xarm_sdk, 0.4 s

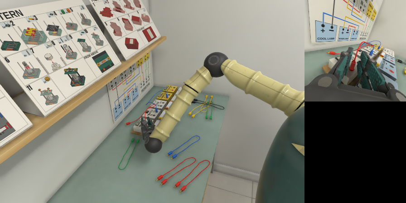R 867 25 902, 88 -47 -12, -47 -88 0, 23. Base. Camera 14 616 1647, 69 -52 -51, -63 -77 -6
arm.set_servo_cartesian([867.3, 25.3, 901.8, -178.1, -83.1, -29.9])
arm.set_gripper_position(174)
base.move(0.0, 0.0, 0.0)

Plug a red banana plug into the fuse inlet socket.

arm.set_servo_cartesian([862.3, 28.9, 903.2, -178.1, -83.0, -29.9])
arm.set_gripper_position(169)
base.move(0.1, 0.0, 0.0)
